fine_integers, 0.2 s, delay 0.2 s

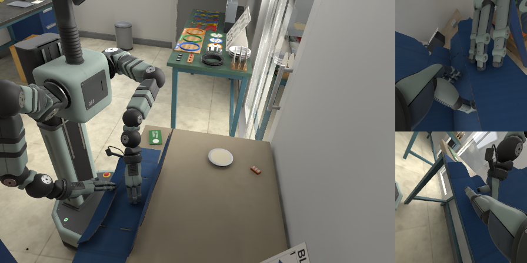R 316 -324 833, 10 12 -99, 55 82 16, 24, tips 47 87 63, 22 118 84, 4 130 84, -15 125 78. L 432 -240 834, 2 -1 -100, -56 83 -2, 71, tips 12 2 104, 18 -81 105, 3 -82 105, -10 -81 102. Base. Camera 809 -748 1628, -23 75 -62, 93 36 9
31553,-32429,83339,8940,29445,2280,2397,4663,8729,6260,2241,11815,8447,369,12957,8435,-1513,12479,7817,43201,-24023,83421,-9161,29869,-167,7118,1211,207,10420,1767,-8106,10533,349,-8237,10530,-1044,-8112,10177,0,0,0

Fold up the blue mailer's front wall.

31875,-32604,82551,9111,29555,2031,2320,4668,8728,6263,2238,11995,8186,240,12766,8623,-1784,12029,8255,42976,-23900,82419,-9131,30001,152,7347,1547,263,10428,1764,-8016,10544,451,-8534,10630,-1050,-8122,10181,1,10,3
